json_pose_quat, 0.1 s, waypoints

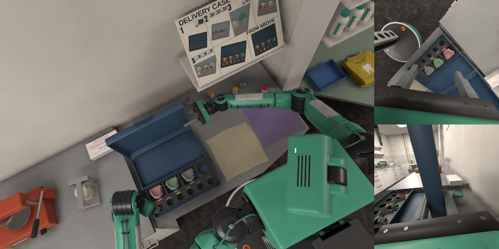R 594 212 153, 0 100 0, 100 0 9, 32. L 277 494 332, 5 -7 -100, 82 57 0, 83. Base. Camera 56 272 1365, 39 -5 -92, -43 -89 -14
{"right": {"position": [0.594, 0.212, 0.153], "rotation": [0.476, -0.478, -0.522, -0.522], "gripper": 0.032}, "left": {"position": [0.277, 0.494, 0.332], "rotation": [0.038, 0.462, 0.886, -0.021], "gripper": 0.083}, "base": [0.000, 0.000, 0.000]}

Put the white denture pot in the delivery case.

{"right": {"position": [0.593, 0.211, 0.154], "rotation": [0.476, -0.479, -0.521, -0.522], "gripper": 0.029}, "left": {"position": [0.277, 0.493, 0.332], "rotation": [0.036, 0.464, 0.885, -0.020], "gripper": 0.080}, "base": [-0.001, 0.001, 0.000]}
